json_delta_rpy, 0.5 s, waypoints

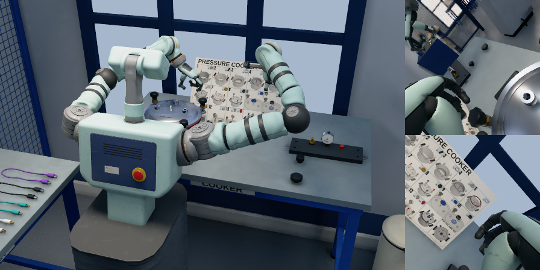R 473 -378 1141, 0 0 -100, 100 -5 0, 28, tips 13 11 90, 13 67 91, 5 36 62. L 483 -65 1085, 2 0 -100, 8 100 0, 30, tips 13 -10 91, 13 -69 92, 6 -37 62. Base. Camera -1154 -606 1924, 82 25 -52, 28 -96 -1

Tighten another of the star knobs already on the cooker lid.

{"right": {"position": {"x": 0.1, "y": -0.1, "z": -0.1}, "grip": 0.34, "thumb": {"thumb_x": 0.1, "thumb_y": 0.0, "thumb_z": 0.0}, "index": {"index_x": 0.0, "index_y": -0.2, "index_z": 0.0}, "middle": {"middle_x": 0.0, "middle_y": 0.0, "middle_z": 0.1}}, "left": {"position": {"x": -15.8, "y": 28.8, "z": 15.7}, "rotation": {"roll": 0.0, "pitch": 0.2, "yaw": 22.9}, "thumb": {"thumb_x": -0.1, "thumb_y": -0.2, "thumb_z": -0.1}, "index": {"index_x": 0.0, "index_y": -0.2, "index_z": 0.0}, "middle": {"middle_x": 0.0, "middle_y": 0.2, "middle_z": -0.5}}}
